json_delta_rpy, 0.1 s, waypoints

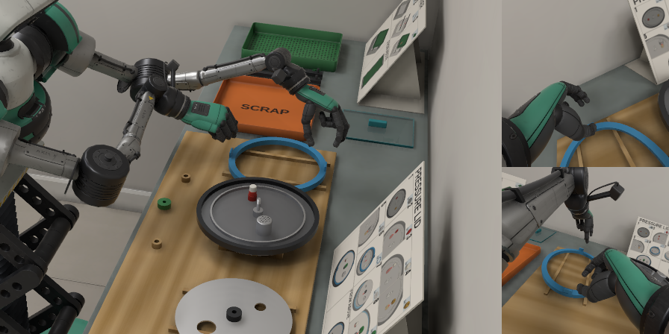R 486 247 112, 34 38 -86, 94 -11 32, 7, tips 15 31 124, 15 63 125, 6 44 75, -10 40 66, -21 39 60. L 720 260 124, 17 -31 -94, -98 2 -18, 45, tips 15 -17 124, 24 -76 125, 6 -77 125, -10 -40 66, -22 -39 60. Base. Camera 781 -1453 1149, -11 83 -55, 98 17 6

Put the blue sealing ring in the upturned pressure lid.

{"right": {"position": {"x": 1.6, "y": 14.9, "z": -11.5}, "rotation": {"roll": -1.0, "pitch": -0.5, "yaw": 0.8}, "thumb": {"thumb_x": 0.1, "thumb_y": 0.0, "thumb_z": 0.7}, "index": {"index_x": 0.1, "index_y": 0.9, "index_z": -0.1}, "middle": {"middle_x": 0.0, "middle_y": -0.2, "middle_z": 0.0}, "ring": {"ring_x": 0.1, "ring_y": 0.1, "ring_z": 0.4}, "little": {"little_x": 0.5, "little_y": 0.6, "little_z": -0.1}}, "left": {"position": {"x": 4.9, "y": 14.7, "z": -10.5}, "rotation": {"roll": -1.8, "pitch": 1.0, "yaw": 2.8}, "thumb": {"thumb_x": 0.1, "thumb_y": 0.7, "thumb_z": 0.0}, "index": {"index_x": 0.0, "index_y": -0.1, "index_z": 0.0}, "middle": {"middle_x": -0.1, "middle_y": 0.5, "middle_z": -0.1}, "ring": {"ring_x": -0.1, "ring_y": 0.1, "ring_z": -0.3}, "little": {"little_x": 0.6, "little_y": 0.0, "little_z": -0.7}}, "base": {"forward": 0.0, "left": 0.6, "turn_left": 0.0}}
